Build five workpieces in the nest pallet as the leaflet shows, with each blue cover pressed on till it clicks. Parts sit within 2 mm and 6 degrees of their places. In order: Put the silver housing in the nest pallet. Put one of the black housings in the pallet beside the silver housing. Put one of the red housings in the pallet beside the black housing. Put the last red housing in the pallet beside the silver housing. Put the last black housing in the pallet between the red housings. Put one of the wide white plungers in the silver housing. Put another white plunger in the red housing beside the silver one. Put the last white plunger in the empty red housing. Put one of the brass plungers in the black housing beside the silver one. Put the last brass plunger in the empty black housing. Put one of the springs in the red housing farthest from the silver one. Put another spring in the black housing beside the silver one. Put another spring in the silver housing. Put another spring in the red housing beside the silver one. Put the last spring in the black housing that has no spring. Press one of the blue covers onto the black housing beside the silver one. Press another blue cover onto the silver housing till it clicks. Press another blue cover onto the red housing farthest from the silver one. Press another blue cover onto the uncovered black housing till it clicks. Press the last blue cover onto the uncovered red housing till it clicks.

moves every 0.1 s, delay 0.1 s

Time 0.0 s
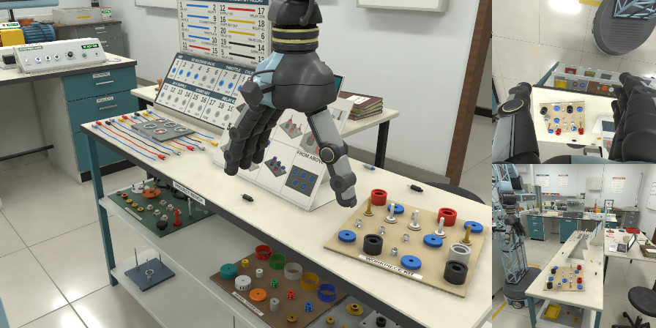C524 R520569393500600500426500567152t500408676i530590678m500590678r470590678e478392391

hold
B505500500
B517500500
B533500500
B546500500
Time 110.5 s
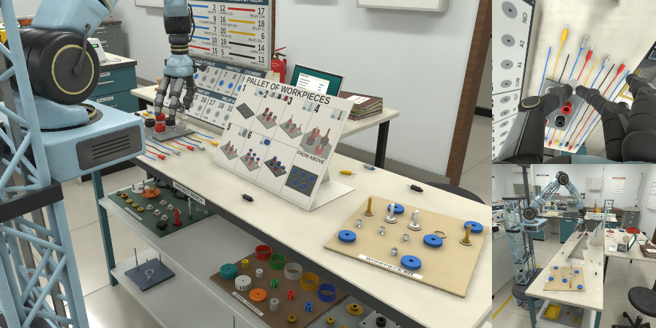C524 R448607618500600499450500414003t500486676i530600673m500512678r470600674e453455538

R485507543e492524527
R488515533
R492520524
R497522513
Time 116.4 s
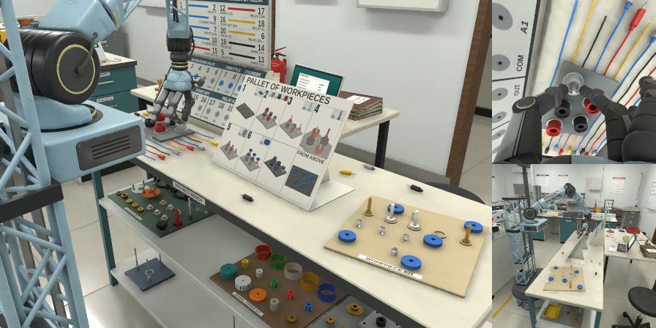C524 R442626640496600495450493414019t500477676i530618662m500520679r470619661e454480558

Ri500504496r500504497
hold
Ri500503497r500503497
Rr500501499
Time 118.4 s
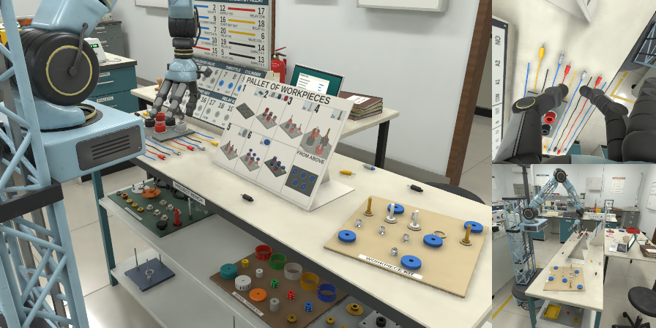C524 R454608592496600495450494414019t500477676i530622659m500520679r470623658e458449527

R533498431499502500500t500499500m500501500
R534498433499506500500
R537499435499511500500
R541498436499517500500
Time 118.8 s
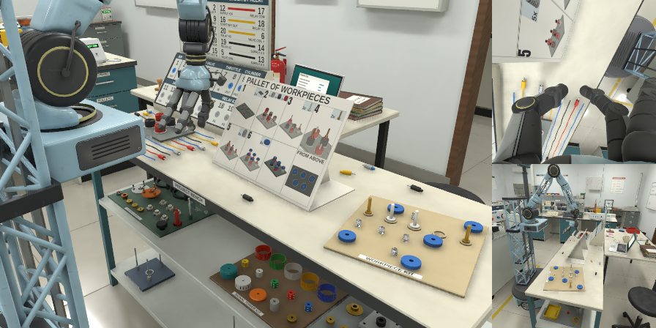C524 R467607564496600495445494417021t500477676i530622659m500521679r470623658e461440509

R544498437499521500500
R545500438499524500500
R547501438499527500500t500499500e511495468
R551500438499529500500e511497468
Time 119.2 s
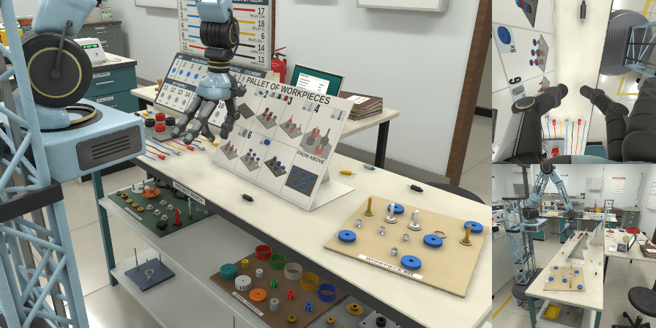C524 R485607537494600497422493438021t500476676i530622659m500521679r470623658e466435493

R554500440499530500500e513500469
R555501443499532500500e516503472
R555502445499533500500m500501500e517505474
R555503443499534500500e518507475
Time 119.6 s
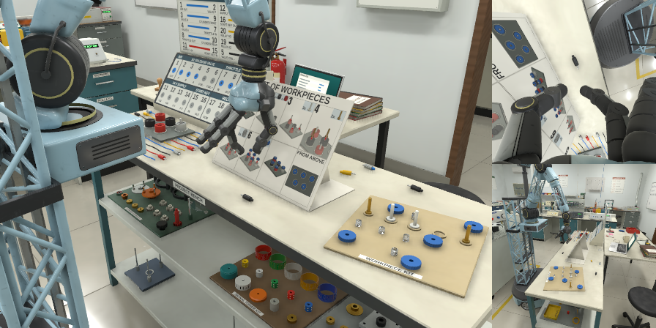C524 R508607513492600499403492479022t500476676i530622659m500521679r470623658e472435479

R554502443499534499500e517508476
R552499446499535499500e515507478
R553498448500535499500e516508481
R556498447500534499500e518511482
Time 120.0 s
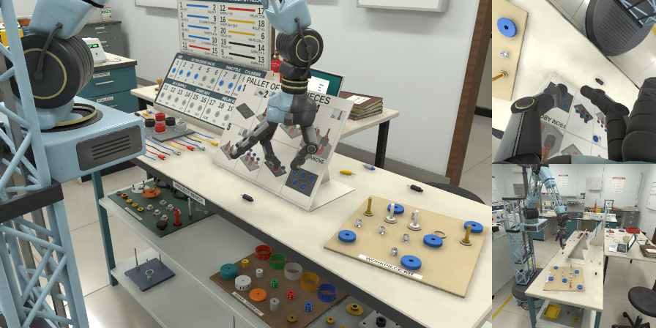C524 R530607490493600503405492529023t500476676i530622659m500522679r470623658e479438468

R558500447499534500500
R559501448499533500500
R562501450499532499500
R564501452499530499500
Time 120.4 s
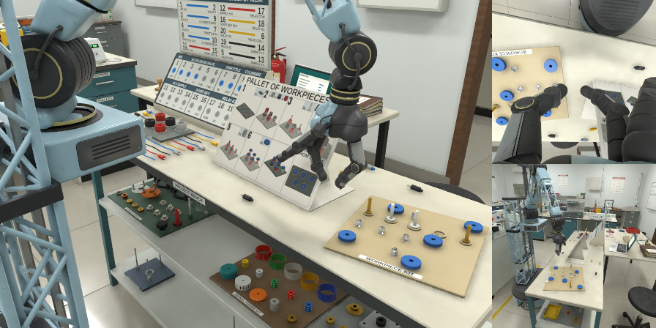C524 R555607468494600506430492571023t500476676i530622659m500522679r470623658e488444460

R565501464499529499500
R566503483500527499500
R562504504500524499500
R554504521499521499500e525529525
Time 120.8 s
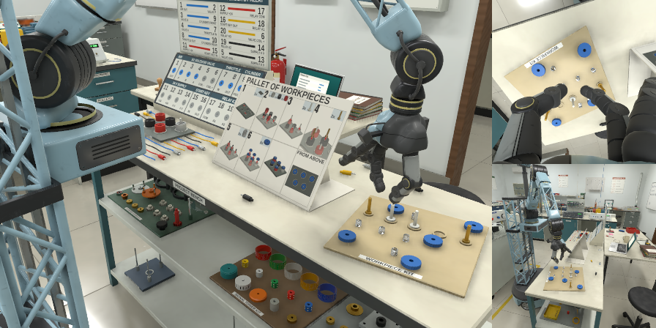C524 R582608455497600508465492593023t500476676i530622659m500522679r470623658e501456457

R544508531499517499500e522527529
R536515532499511499500e521528524
R527523523500505499500e519527516
R515530514e516524509
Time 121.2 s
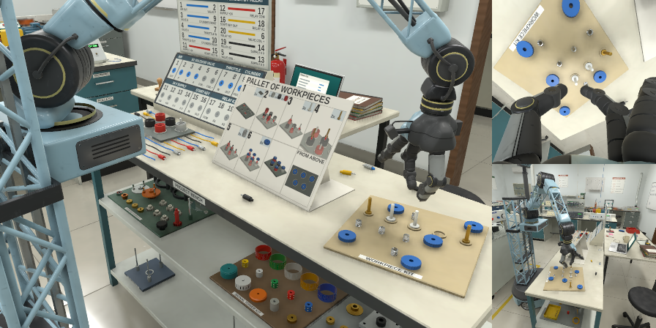C524 R599611465498600507485493599023t500476676i530622659m500522679r470623658e511469466

R505529507500500499500e511519503
R500525503
R499518501
R499512501
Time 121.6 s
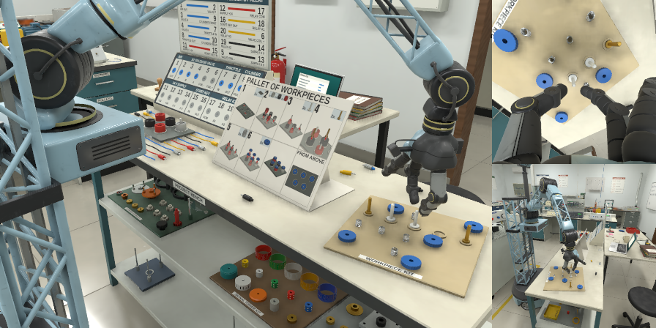C524 R603623468498600507487493599023t500476676i530622659m500522679r470623658e517478468

R499506500
hold
hold
hold
R499501501t500501500m500499500
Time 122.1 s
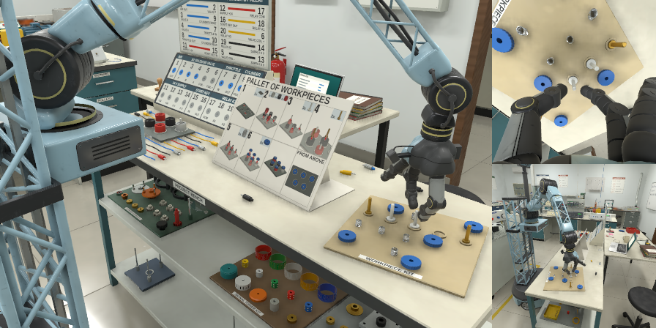C524 R603626468498600507486493599023t500476676i530622659m500522679r470623658e518479468

R499502501t500502500i500502498m500497500r500502498
R498504500t500503499m500495498r500501499
R498505500t500506498i500498501m500491497r500497502
R499504500t500501500i500504496m500499500r500503497
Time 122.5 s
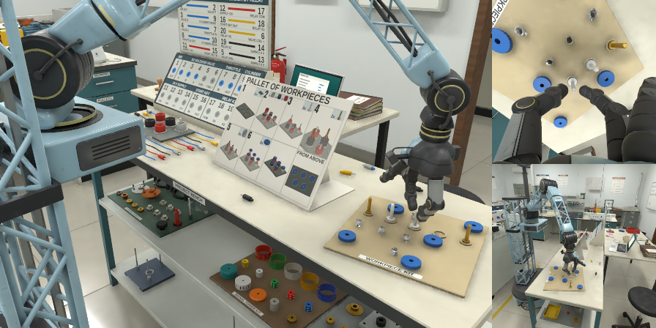C524 R602627468499600507486493599018t500477676i530621660m500519678r470622659e518480468

R499502500m500502501
Ri500506494r500505496
Ri500503497r500505496
R500500500i500503497
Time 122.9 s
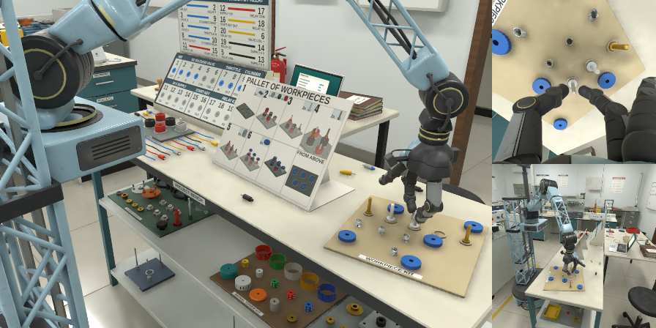C524 R602628468499600507486493599017t500478676i530620661m500519678r470622659e518480468

Ri500503497r500502498
Ri500503497
Rr500502498
R501500500t500502500i500506494m500498500r500502498
Rt500505500m500495500
hold
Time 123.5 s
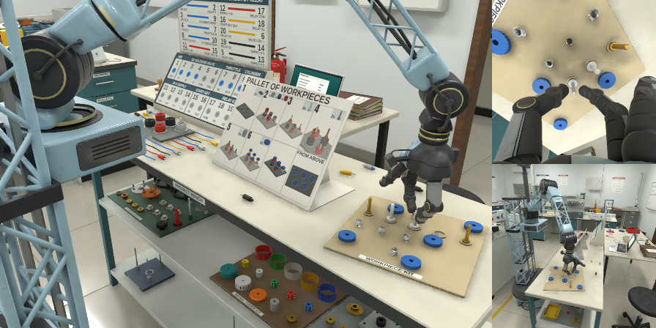C524 R602628468499600507486493599017t500478676i530617663m500519678r470623659e518480468

Rt500505500m500495500
Rt500505500m500495500
Rt500505500m500495500
Rt500502500m500499500
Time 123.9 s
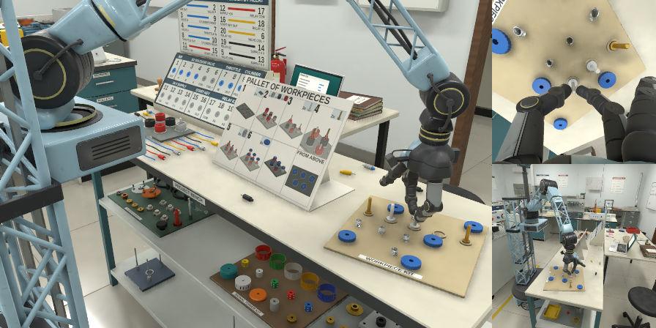C524 R602628468499600507486493599007t500483676i530619662m500514678r470622659e518480468

Rt500502499i500505496m500495498r500502498
Rt500504498i500501499m500492496r500498502
Ri500497502r500494505
Rt500506498i500494505m500491497r500493506
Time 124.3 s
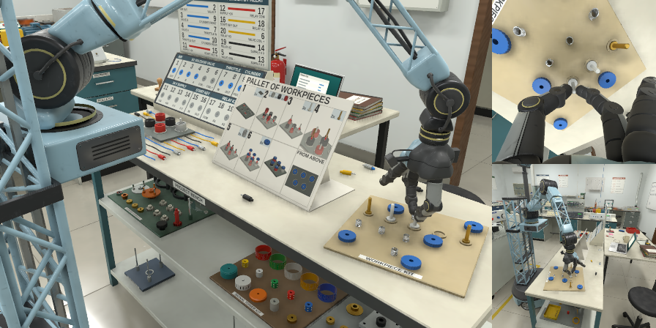C524 R602628468499600507486493599004t500485676i530620661m500513678r470621660e518480468

Ri500495504r500493505
Ri500498501
Rt500505498i500499501r500497502
R499497500r500495503
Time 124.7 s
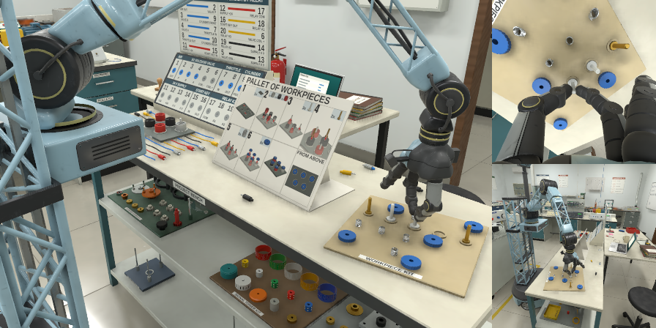C524 R602628468499600507486493599003t500485676i530612667m500512678r470612667e518480468

R499494500i500497502r500494504
R500488500i500498501
R500483501r500495503
R500475501i500498501
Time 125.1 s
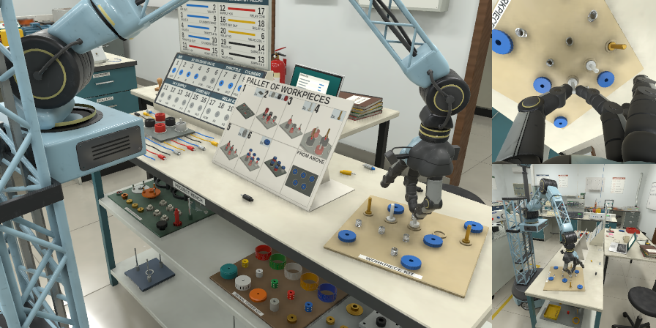C524 R602627468499600507486493599003t500485676i530610669m500512678r470608670e518479468

R498469500i500496502
R492464497
R484463494i500495503r500498501
R469472489500498500500i500495502
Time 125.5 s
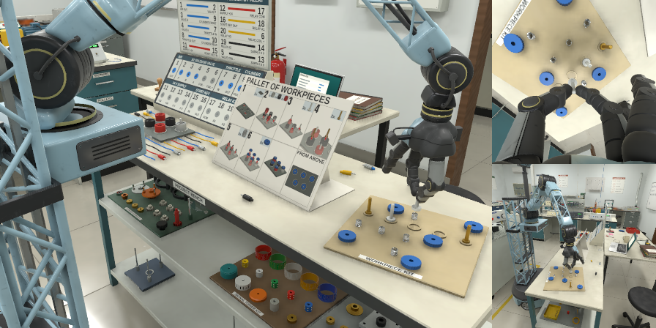C524 R601614468499600507486493599003t500485676i530606671m500512678r470604672e512471467

R454483485500495500500e473465493
R443491483500493500500
R438494486500491501500i500499501r500498501
R432496497500489501500
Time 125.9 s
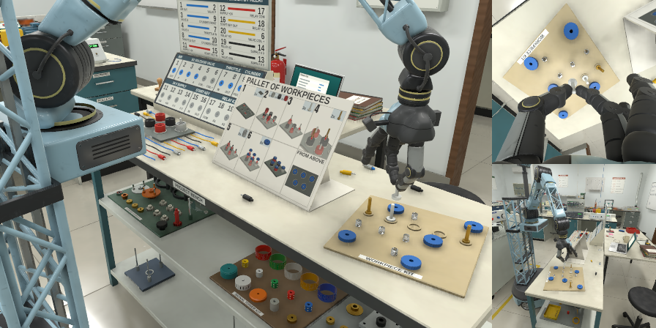C524 R583605462500600507480493598003t500485676i530601673m500512678r470603673e501456464

R428496511500488501500
R428497528500487501500
R432498539500487501500
R438500549500486501500e470481522
